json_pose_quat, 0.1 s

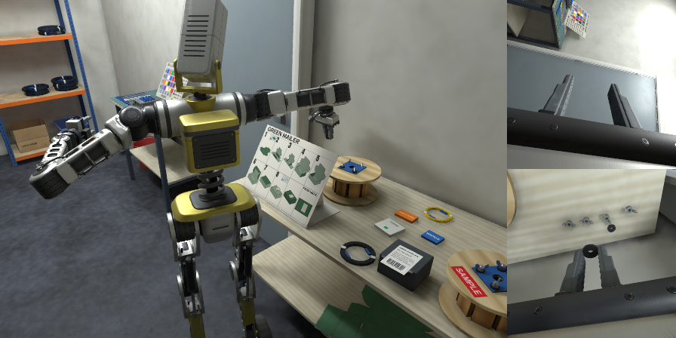R 290 -663 962, 8 -23 -97, 95 31 0, 20. L 419 394 1129, 91 -41 0, 0 0 100, 50. Base. Camera -1119 223 1620, 84 -29 -46, -34 -94 -2
{"right": {"position": [0.290, -0.663, 0.962], "rotation": [0.099, 0.585, 0.802, -0.072], "gripper": 0.020}, "left": {"position": [0.419, 0.394, 1.129], "rotation": [0.592, 0.594, 0.386, 0.385], "gripper": 0.050}, "base": [0.000, 0.000, 0.000]}

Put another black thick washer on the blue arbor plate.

{"right": {"position": [0.254, -0.660, 0.963], "rotation": [0.096, 0.585, 0.802, -0.072], "gripper": 0.000}, "left": {"position": [0.418, 0.394, 1.128]}}
